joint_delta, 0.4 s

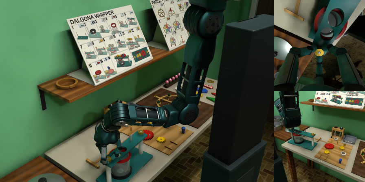R joints -73 2 105 -35 -87 -121, 239 305 940, 0 0 -100, -99 -16 0, 20, tips 0 -17 151, 14 8 152, -19 11 152. Torso joints 832. Base. Camera -525 797 1698, 68 -57 -45, -64 -77 0

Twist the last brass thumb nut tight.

R489535458452395647485t500510495i484491490m516491491 B500500500
